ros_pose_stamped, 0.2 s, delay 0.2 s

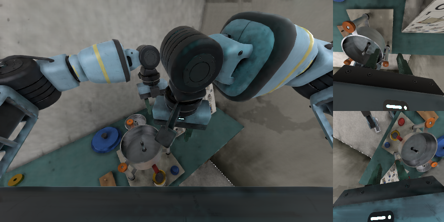R 304 -31 359, 0 0 -100, 15 99 0, 38. L 478 46 282, -23 -9 -97, 37 -93 0, 49. Base. Camera 145 0 635, 67 0 -74, 0 -100 0
right_pose: {position: {x: 0.3036, y: -0.0307, z: 0.3594}, orientation: {x: -0.074, y: -0.997, z: 0.001, w: 0.002}}
right_gripper: {position: 0.0383}
left_pose: {position: {x: 0.4783, y: 0.0457, z: 0.2823}, orientation: {x: 0.974, y: 0.188, z: -0.122, w: 0.021}}
left_gripper: {position: 0.0490}
base: {forward: 0.0000, left: 0.0000, turn_left: 0.000}

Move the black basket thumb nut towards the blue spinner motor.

right_pose: {position: {x: 0.3034, y: -0.0307, z: 0.3595}, orientation: {x: -0.074, y: -0.997, z: 0.001, w: 0.002}}
left_pose: {position: {x: 0.4780, y: 0.0457, z: 0.2824}, orientation: {x: 0.974, y: 0.188, z: -0.121, w: 0.021}}
base: {forward: 0.0560, left: -0.0658, turn_left: -0.055}
